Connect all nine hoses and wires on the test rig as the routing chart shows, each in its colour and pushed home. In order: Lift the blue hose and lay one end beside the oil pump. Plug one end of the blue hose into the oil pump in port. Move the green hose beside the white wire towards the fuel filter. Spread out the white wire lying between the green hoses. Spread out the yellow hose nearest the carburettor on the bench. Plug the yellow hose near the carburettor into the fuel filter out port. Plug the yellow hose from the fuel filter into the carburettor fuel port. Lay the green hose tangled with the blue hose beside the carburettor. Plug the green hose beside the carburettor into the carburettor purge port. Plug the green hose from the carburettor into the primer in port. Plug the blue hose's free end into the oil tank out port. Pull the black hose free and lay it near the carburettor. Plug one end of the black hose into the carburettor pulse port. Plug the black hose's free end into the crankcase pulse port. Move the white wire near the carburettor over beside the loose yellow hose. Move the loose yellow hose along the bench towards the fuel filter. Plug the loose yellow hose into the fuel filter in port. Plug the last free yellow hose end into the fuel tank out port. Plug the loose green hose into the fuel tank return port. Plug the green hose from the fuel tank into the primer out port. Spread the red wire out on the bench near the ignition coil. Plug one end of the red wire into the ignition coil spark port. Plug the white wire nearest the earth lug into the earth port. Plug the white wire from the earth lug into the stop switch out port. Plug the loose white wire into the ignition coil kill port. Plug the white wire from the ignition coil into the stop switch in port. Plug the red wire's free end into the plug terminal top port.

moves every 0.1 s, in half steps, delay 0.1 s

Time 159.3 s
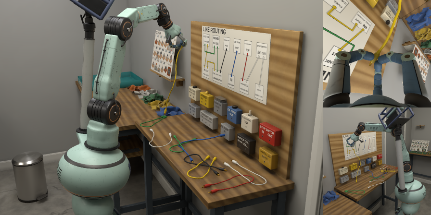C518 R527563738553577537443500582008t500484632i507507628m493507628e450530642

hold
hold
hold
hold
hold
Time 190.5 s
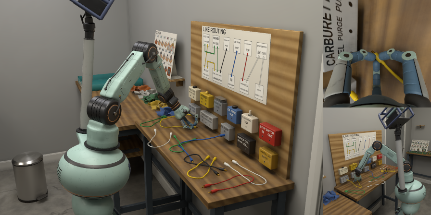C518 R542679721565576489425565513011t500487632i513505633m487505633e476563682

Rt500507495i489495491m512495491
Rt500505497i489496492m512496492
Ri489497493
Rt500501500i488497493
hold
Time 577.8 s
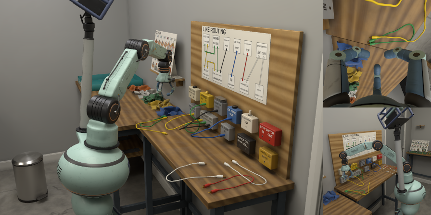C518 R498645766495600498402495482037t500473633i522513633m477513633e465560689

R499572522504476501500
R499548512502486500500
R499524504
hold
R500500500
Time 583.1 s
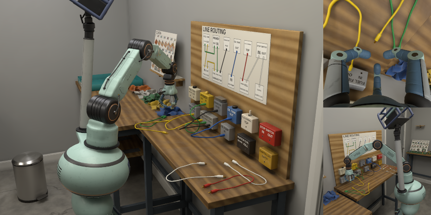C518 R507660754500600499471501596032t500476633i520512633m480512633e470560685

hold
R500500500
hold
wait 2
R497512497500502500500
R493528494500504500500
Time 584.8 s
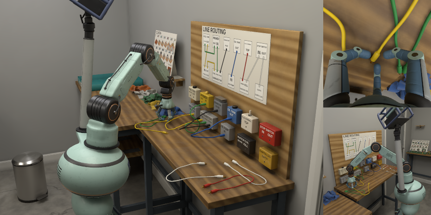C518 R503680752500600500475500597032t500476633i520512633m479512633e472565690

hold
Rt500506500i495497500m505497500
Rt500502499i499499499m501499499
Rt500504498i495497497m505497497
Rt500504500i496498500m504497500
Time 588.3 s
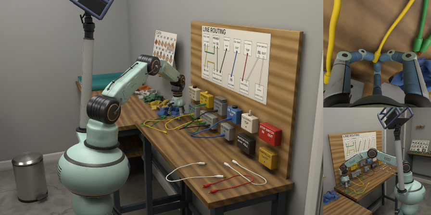C518 R520681763500600500466500594011t500485632i511507631m489507631e479582696

Rt500497500i503501500m497501500
Rt500495500i505503500m495502499
Rt500490501i509505501m491505500
Rt500493500m493504501
hold
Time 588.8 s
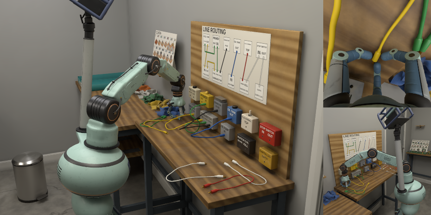C518 R520681763500600500466500594026t500477633i517511632m482511631e479582696

hold
Rt500501500
R500498500
R500484502i501500500
R500468502
R500452502
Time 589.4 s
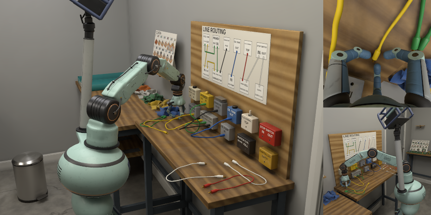C518 R520678763500600500466500594032t500476633i521513632m480512632e479581696

R500444502
R500450502
R500462500
R500480500
R500494500
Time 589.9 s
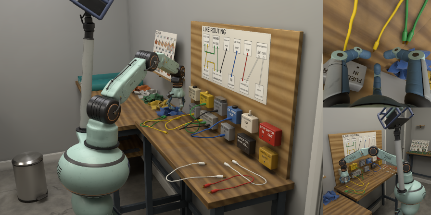C518 R520666764500600500466500594032t500476633i521513632m480512632e477576694

R500500500
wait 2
R493494496503490495500t500501500i499499500m501499500
R483488492507478487500t500504498i496497498m505497498
R472480489510462478500t500501499i499499499m501499499
R466474488511448470500t500504498i495497497m505497497
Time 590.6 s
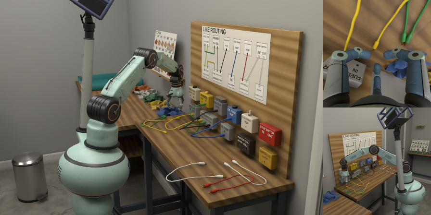C518 R518665763505600503458500591030t500477632i520512632m481511632e475570691

R466474486508438465500t500500501i499500500m501499500
R469480484503434462500t500503499i496497498m505497498
R474486488499430461500t500498501i502501502m498501502
R481490493493430461500t500502499i498499500m502499500
R485496494487432462500t500499501i501501502m497502502
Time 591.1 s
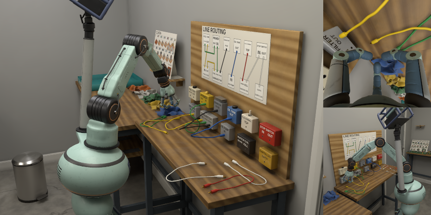C518 R511659760530593519417516554021t500480631i516509630m485509630e463552681

R487502495485434459500t500500501
R487508495481434458500
R487514495477436458500
R485520494477442459500i501500501
R485524494478450464500
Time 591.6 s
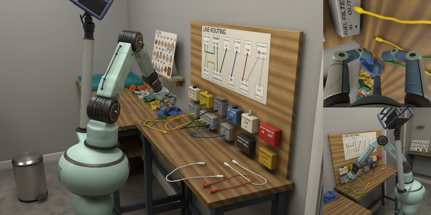C518 R508660759548582530415553492025t500479632i517510632m482510632e459548679

R487520495482462473500
R491514496488476483500
R497508497494488492500
R500502500499496498500
hold
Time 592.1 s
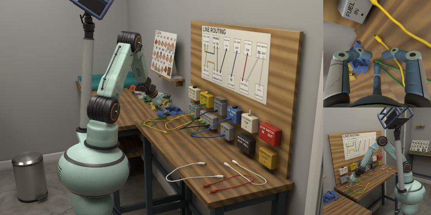C518 R505664758555576535435565460025t500479633i518510633m482511632e457550682

hold
hold
R516508504500502500500
R533518510500504500500
R550530516500506500500
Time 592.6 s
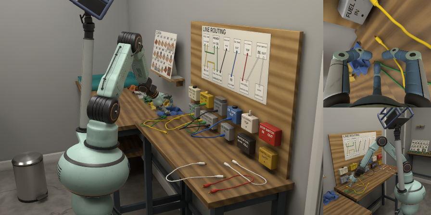C518 R507665758556576535436565460025t500479633i518510633m482511632e458550682

R557536520500506500500
R552540517500506500500
R540542512500504498500
R523538508500502498500
R507530504
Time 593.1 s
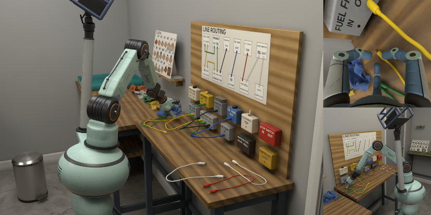C518 R519674762557576532434565463025t500479633i518510633m482511632e465560689

R500516500
hold
hold
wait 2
R500504500
R500510500500502500500
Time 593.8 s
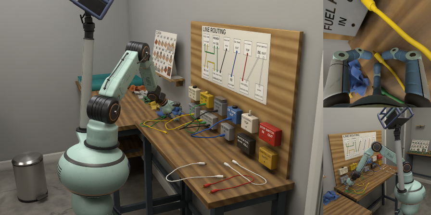C518 R520679762558575532434566464025t500479633i518510633m482511632e466563691

hold
Rm500501501
Rt500505500i495499500m508496501
hold
Rt500505500m504499500
Rt500504500i495499500m504499500
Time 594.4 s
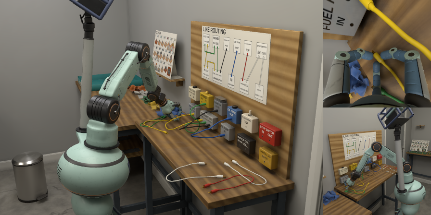C518 R520679762558576531434565464020t500482633i517507632m485507633e466564692

Rt500504500i495499500
Rt500504500
Rt500500499i497500498m503500498
Rt500502497i493498495m507498495
Rt500505495i489496491m511495491
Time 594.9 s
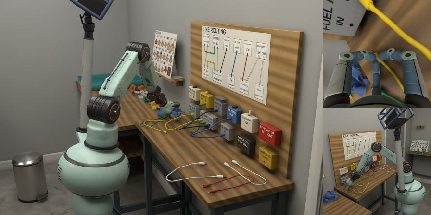C518 R520679762558575531434566464010t500488632i513505633m488505633e466564692

Rm512495492
R502502500503500497500m512496492
R502500500507500489500t500502499i488496492m512496491
R500500500508500483500t500501500i488497492
R500498500511500482500
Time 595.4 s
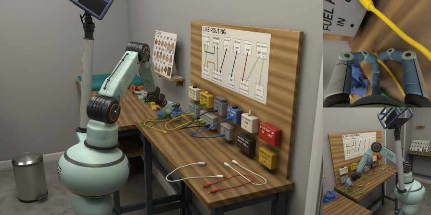C518 R520679762560573533436569466007t500491628i513504632m488503632e466564692

R500498500511500480500m513497491
R498496501511500478500t500501501
R498494501510500484500
R500490502m513498491
R500484500500500500500i488496491
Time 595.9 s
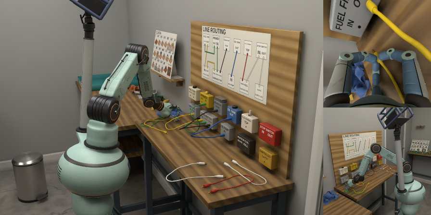C518 R520678762571559538448581472007t500491629i513504632m488503632e464567695

R500478500497500503500t500500501m514498490
R500476500496500507500
R500476500496500509500
R500482500i487496491
R501488502
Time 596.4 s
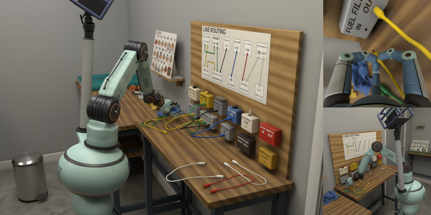C518 R520672762569562538445579471007t500491629i513505632m488503632e464562691

R500494502498500501500
R500496500
hold
Rm515499489
hold
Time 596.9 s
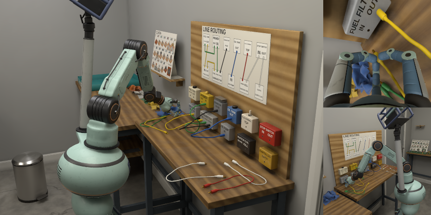C518 R520671763568563537444578470007t500491629i513505632m488503632e463561690

R506500499i487497490
R517500496
R528500494502502500500t500499501
R536498494502504499500t500499502i486497490
R536498494500504498500
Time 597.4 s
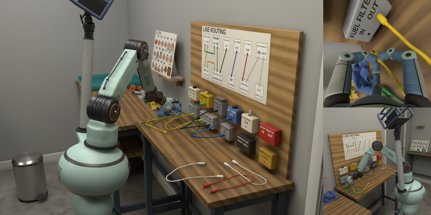C518 R523671762568563537444578470007t500491629i513505632m489504632e465561690

R530500495t500504498i487495492m513495492
R521500497500502500500t500505497
R509500498m513495491
Ri486495491
Rm514496490
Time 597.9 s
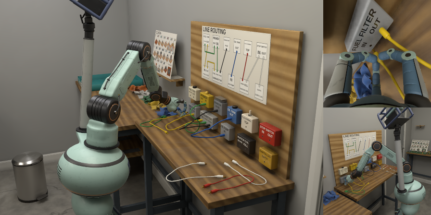C518 R530670761570562535444578472006t500492628i513505633m489503633e468562689

hold
Rt500503500m514496491
Rt500502500i487494491m513497491
Rt500502501m513497492
Rt500501501i488495492m512497492
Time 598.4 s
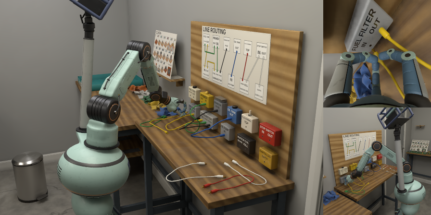C518 R530670761570562535444578472005t500493628i512506634m489502633e468562689

Rt500500501i489496492m511498493
Rt500500502i491496494m510499495
Rt500499502i492497494m508499495
R504500499497496505500t500498502i493497495m507500496
R508500500495492511500t500498502i494498496m507500496
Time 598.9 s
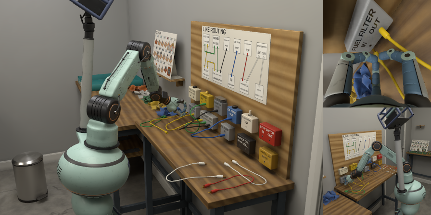C518 R530670761570562535444578472005t500493629i512506634m489502634e468562689

R508500500493490513500t500498502i495498497m506501497
R508500502493488513500t500498502m505501497
R506498501i496499498m505501498
Rm504501498
Rt500499501
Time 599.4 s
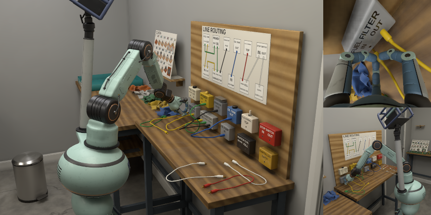C518 R532671761561570536440571464007t500491631i512506634m489503634e470561686

Rm504501498
hold
hold
hold
Ri497499498
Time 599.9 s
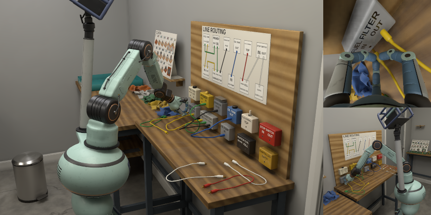C518 R532670761561570537440571464008t500490632i512507634m489503634e470560686

R502500500
R508498500500498500500
R516494502
R516496504500498500500t500499501m502502499
R509502506i497498498
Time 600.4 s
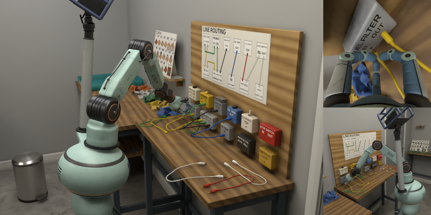C518 R533670761561570537440571463008t500490632i512507634m489504634e470561686

R498500500500500500500i497497498m502502498
Ri496497498m503502498
hold
Ri496498498m505501498
Ri496498497m506501497
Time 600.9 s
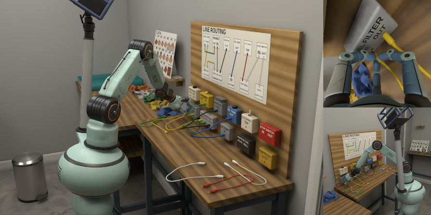C518 R534670761561570537440571463009t500489633i511506634m487506634e471561686

Ri495498497
Ri495498496m507500496
hold
Ri494498496m507499496
Rt500501500m508499496
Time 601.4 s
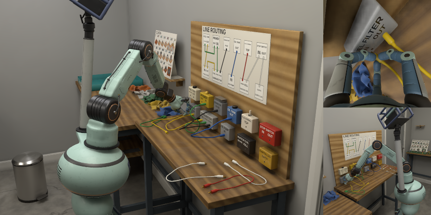C518 R534670761561570537440571463009t500489633i512505634m488507634e471561686

Rm508498495
R504502501i493499496m509498495
R505504503i492499495
R505506505t500500499m510497494
R504508507
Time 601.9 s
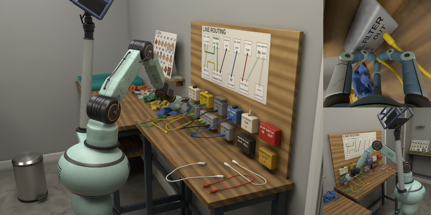C518 R534670761561571537440571464009t500489633i512505634m488507634e471561686

R504508507i491499494m511497493
R505506505502498499500m511497493
R505502503504500493500i490499494m511496493
R506498501507502487500t500500501
R504496501510502484500i489499494m512496492
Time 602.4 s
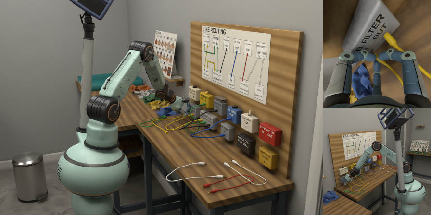C518 R535671762562569537441572464009t500489632i512505633m488507634e471563687

R504496501510502486500
R505498503506502491500i488499493m513495491
hold
R507500504502498499500
R507500504502498499500i487499492m514494490
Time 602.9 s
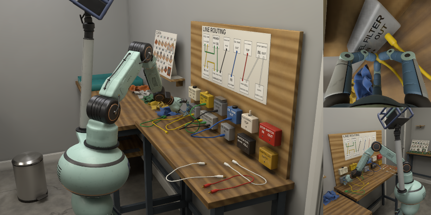C518 R535670762569561539447579470009t500489632i512506633m488507634e470563689

hold
Ri486498492
Rm515493489
hold
R505500503i485498491m515492488
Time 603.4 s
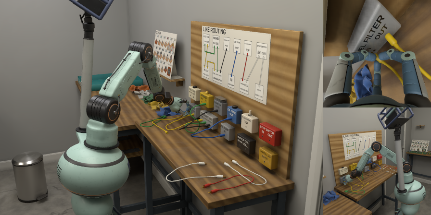C518 R535670762569560539448580470009t500489632i512506634m488507634e470564689

R498504501m516492488
R487506501
R480510499500500502500i484499490m517492487
R475512500499504504500m517493487
R477516503499508506500
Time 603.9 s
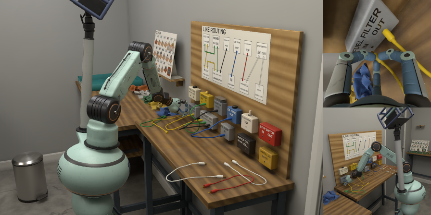C518 R532671762569561539447579470009t500488633i512505633m488505634e469563689

R480520506495514511500i483500490
R486522509492518515500i483500489m518494486
R489524512491520519500
R491522510493520519500m519496486
R492518508494518515500t500501500i484497489
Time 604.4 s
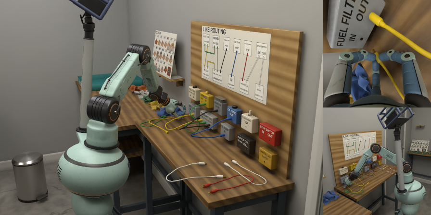C518 R527677764565571525433570475009t500488633i510507633m488503633e467567694

R495508505498510510500m520496485
Rt500502500i483497488m520497485
R498502500
Rt500502499i483496487
Rm521498484
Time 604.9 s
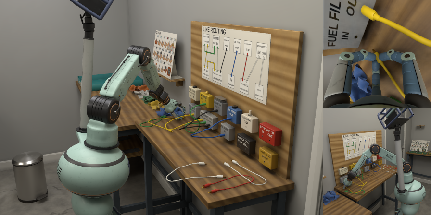C518 R526679765562576520428565478009t500488633i510507634m488503633e467569695

Rt500501499i484496487m520499484
Rt500491500i492501489m513504486
Rt500489500i493501489m511505486
Rt500489500i494502490m510506487
Rt500496500i494501493m509506491
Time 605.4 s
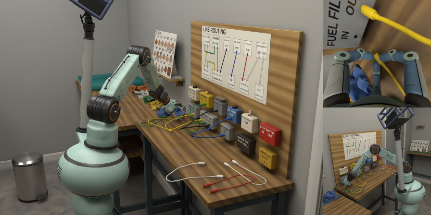C518 R526679765562576520428565478016t500480633i513509629m488505628e467569695

Rt500501500i494501496m508506495
Ri494501497m507506497
R500494500i495501499m506505498
R500484500i495501500m505504500
R494472499500498498500i496500500m505503500
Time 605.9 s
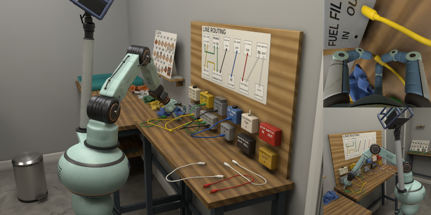C518 R526679765562576520428565478020t500479633i514511628m489512627e467569695

R483466496500496500500i497499501m504502501
R469466492500492500500m502500501
R459468492500490500500i498499501m501499501
R452470493498488500500i499499501m500498501
R450470492500488500500i500499501m499498501
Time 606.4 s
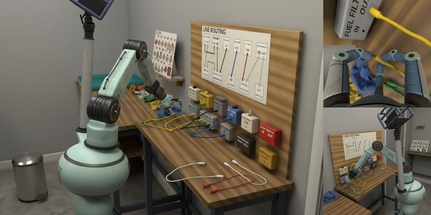C518 R519670763561575524430566473022t500479633i514511631m489515630e463561691

R459476492500490500500i501499501m498498501
R471482493500492500500i502500500m497498501
R484490496i503500501m495497502
Ri503501501
R500500500m496498501
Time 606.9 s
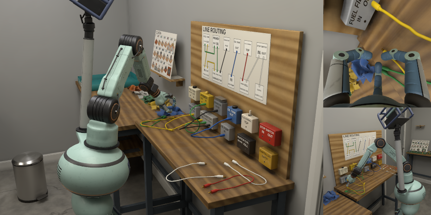C518 R510665762560575528432566468022t500479633i515510632m486512632e458554686

hold
Ri501500500m499500500
hold
hold
R486500499500502502500
R467500498500506502500
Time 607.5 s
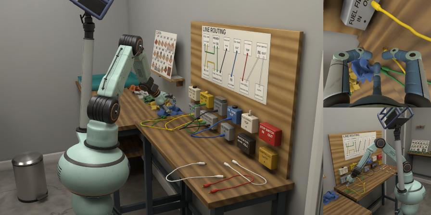C518 R510665762560575528432566469025t500479633i518510633m482510633e458554686

R448500496500508500500
R439500496498510500500
R448500496498508500500
R464502497500506500500
R482502500
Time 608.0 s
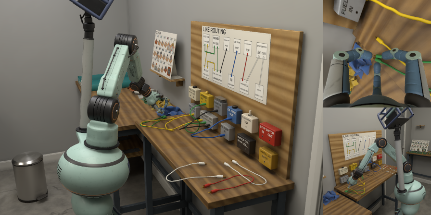C518 R497664761561575523430566473025t500479633i518510633m482510633e452553688

hold
hold
hold
hold
R516506500500492500500
R535516500500482500500
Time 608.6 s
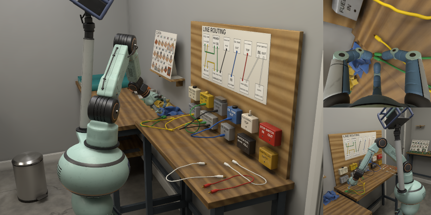C518 R496665761561575523429566473025t500479633i518510633m482510633e451553688

R555526501500472500500
R568534500500466500500
R560540498500470500500
R546542499500476500500
R525536500500484500500
